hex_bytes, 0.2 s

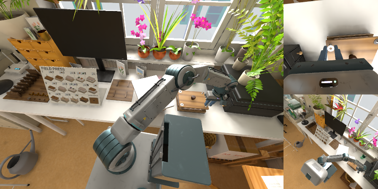R 475 666 421, 0 100 0, -100 0 10, 23. Base. Head -80 53. Camera 773, 0 80 61, 100 0 0

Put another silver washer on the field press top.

7FC801811800800800FFF800800800800800
